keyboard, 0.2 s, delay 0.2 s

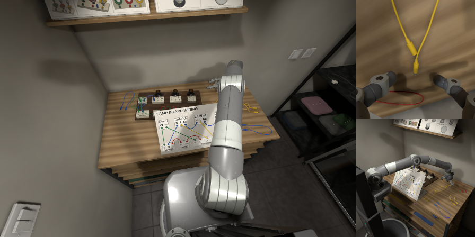R 374 822 865, 3 96 28, -94 -7 34, 66, tips 0 -47 172, 30 125 157, 0 43 173, -30 124 157. Base. Head -9 55. Camera 877, 0 82 57, 100 0 0

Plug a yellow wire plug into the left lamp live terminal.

> f18 x30 thumb 0 3 -1 middle 0 -6 -1
